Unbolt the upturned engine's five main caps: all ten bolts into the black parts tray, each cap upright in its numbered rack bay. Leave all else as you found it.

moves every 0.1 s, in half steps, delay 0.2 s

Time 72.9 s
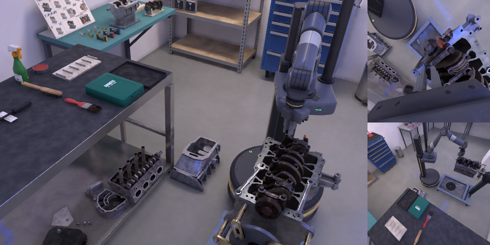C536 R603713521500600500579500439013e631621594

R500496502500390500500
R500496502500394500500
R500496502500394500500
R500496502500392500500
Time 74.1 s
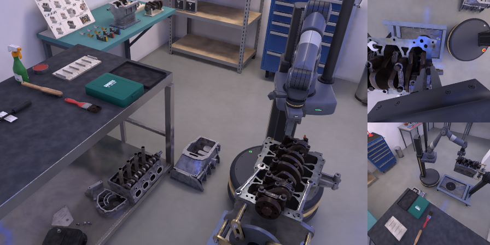C536 R603712521500600500491500600013e631621594

R500494502500392500500
R500494502500398500500
R500494502500436500500
hold
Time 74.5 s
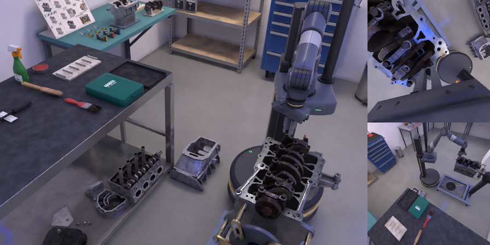C536 R603712521500600500419500559013e631621594

hold
R500494502500500500500
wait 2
R500498502500500500514
R500502502500500500509
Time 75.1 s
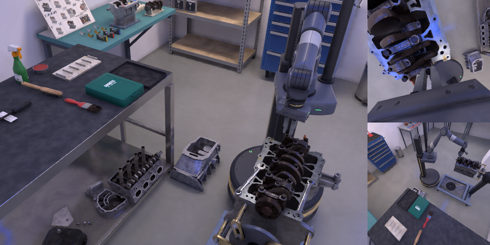C536 R603712521500600500417500556014e631621594

hold
R502504502500508498500
R500500502500544498500
R500500502500584500500
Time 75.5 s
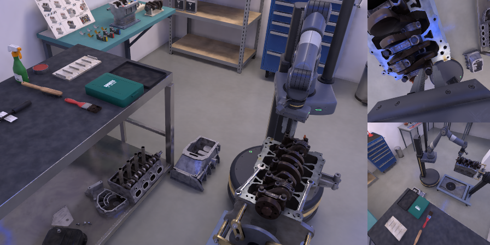C536 R603713521500600500418500558022e631621594

R500500502500604500500
R499498504500608500500
R499498504500608500500
R500498502500610500500
